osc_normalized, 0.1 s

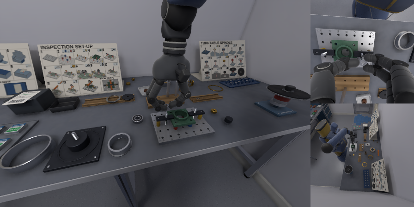R 442 -65 94, -1 4 -100, -16 99 5, 9, tips 0 -18 159, 15 13 160, -15 13 160. Base. Head -3 34. Camera 141 -8 316, 83 -4 -56, -5 -100 0

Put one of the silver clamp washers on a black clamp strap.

[0.000, 0.000, -0.034, 0.000, 0.000, 0.000, 1.00, 0.000, 0.000, 0.000, 0.000, 0.000, 0.000, 0.000, 0.000, 0.000, 0.000, 0.000, 0.000, 0.000, 0.000]
